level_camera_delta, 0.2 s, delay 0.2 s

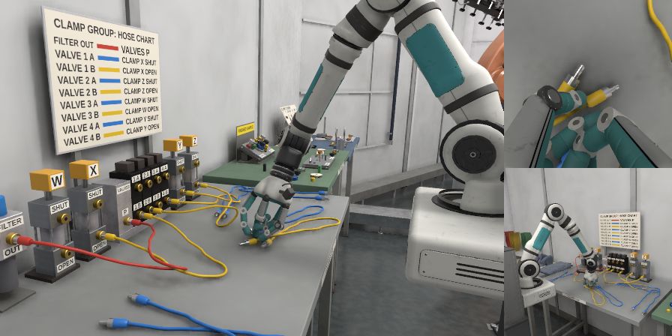R 19 368 899, -36 89 -28, -73 -9 67, 23, tips 0 -16 147, -20 7 93, 16 21 146, -10 13 147, 12 4 124. Base. Camera 393, 0 22 98, 100 -1 0

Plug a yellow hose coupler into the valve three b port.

R500508500501501500500t500500500i500500501m500500500r500500500l500500500 B500500500
